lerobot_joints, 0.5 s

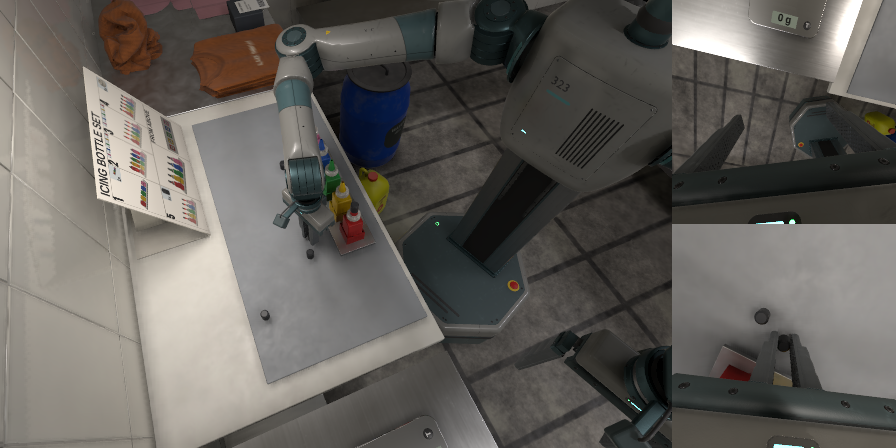R joints 70 52 -82 108 -105 86 55, 561 -300 26, 0 0 -100, 2 -100 0, 19. L joints 88 46 -63 110 -83 114 -114, 550 262 297, 0 0 -100, 0 -100 0, 128. Torso joints 718. Base. Camera 826 55 876, -35 -35 -87, -73 69 2
{"right_j1.pos": 69.9, "right_j2.pos": 52.3, "right_j3.pos": -82.3, "right_j4.pos": 108.4, "right_j5.pos": -104.5, "right_j6.pos": 85.9, "right_j7.pos": 54.9, "right_grip.pos": 15, "left_j1.pos": 87.6, "left_j2.pos": 45.8, "left_j3.pos": -62.8, "left_j4.pos": 110.1, "left_j5.pos": -82.5, "left_j6.pos": 114.4, "left_j7.pos": -114.5, "left_grip.pos": 100, "t1.pos": 717.6, "forward.pos": 0.0, "left.pos": 0.0, "turn_left.pos": 0.0}

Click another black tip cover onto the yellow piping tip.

{"right_j1.pos": 73.5, "right_j2.pos": 53.6, "right_j3.pos": -80.2, "right_j4.pos": 111.6, "right_j5.pos": -100.6, "right_j6.pos": 90.1, "right_j7.pos": 56.3, "right_grip.pos": 10, "left_j1.pos": 87.6, "left_j2.pos": 45.8, "left_j3.pos": -62.8, "left_j4.pos": 110.1, "left_j5.pos": -82.5, "left_j6.pos": 114.4, "left_j7.pos": -114.5, "left_grip.pos": 100, "t1.pos": 717.7, "forward.pos": 0.0, "left.pos": -0.1, "turn_left.pos": 0.0}
